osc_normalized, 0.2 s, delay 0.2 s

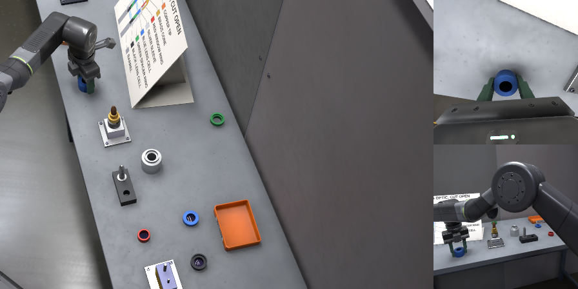R 507 560 16, 0 0 -100, 44 -90 0, 48. Camera 510 -647 1582, 19 51 -84, 98 -18 12

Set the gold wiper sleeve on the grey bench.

[-0.001, -0.006, 0.030, 0.000, 0.000, 0.000, -0.16]
